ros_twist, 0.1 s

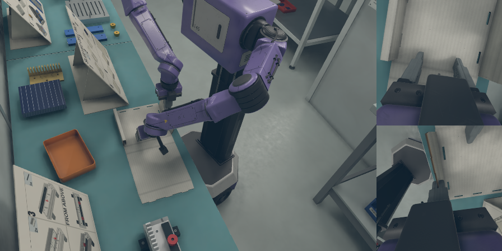R 333 45 917, 1 0 -100, 96 -29 1, 2. L 463 91 870, -12 -49 -86, -97 25 0, 66. Base. Camera 877 742 1820, -46 -47 -75, -79 61 10

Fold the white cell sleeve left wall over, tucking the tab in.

right_twist: {linear: {x: 0.015, y: -0.005, z: -0.021}, angular: {x: 0.22, y: 0.61, z: 0.00}}
right_gripper: {position: 0.000}
left_twist: {linear: {x: 0.000, y: 0.000, z: 0.000}, angular: {x: 0.00, y: 0.00, z: 0.00}}
left_gripper: {position: 0.066}
cmd_vel: {linear: {x: 0.000, y: 0.000}, angular: {z: 0.00}}
